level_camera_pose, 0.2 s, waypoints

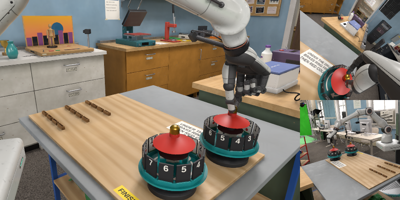R 268 270 711, -2 100 -4, 74 4 68, 7, tips 17 47 176, 27 86 179, 9 63 102, -14 59 91, -31 57 82. Base. Camera 465, 1 34 94, 100 -2 0
R567567428498600496574504568007t500500500i500500500m500500500r500500500l500500500 B500500500

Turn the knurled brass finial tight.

R567567428498600496574504568000t508513496i497486496m500500499r500500499
